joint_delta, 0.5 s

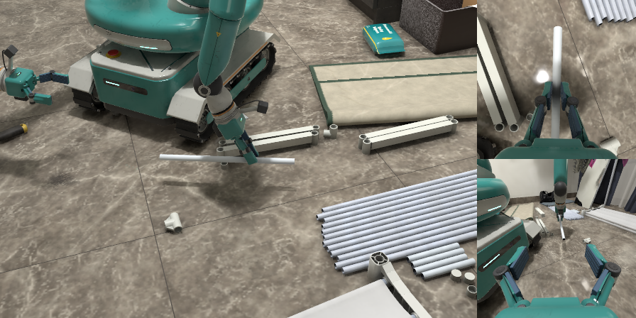R joints 15 78 74 46 81 28, 470 -37 255, -32 94 -15, 95 32 3, 96. L joints 37 60 114 -111 43 5, 333 452 100, -12 41 -90, 93 35 4, 15. Torso joints 4. Camera 1306 990 984, -67 -40 -63, -48 88 -5

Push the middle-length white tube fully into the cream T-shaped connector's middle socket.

R366470510332274779464 L329562445654514439485
